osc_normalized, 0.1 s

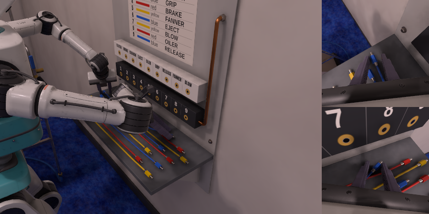R 567 -224 18, 57 -35 -74, -53 -85 0, 36. L 527 251 19, 27 49 -83, 91 -41 5, 36. Camera 7 -901 687, 52 67 -53, 80 -61 1

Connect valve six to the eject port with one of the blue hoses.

[-0.001, 0.004, -0.001, 0.000, 0.001, -0.081, 0.50, -0.001, -0.003, 0.000, -0.020, -0.004, 0.095, 0.50]
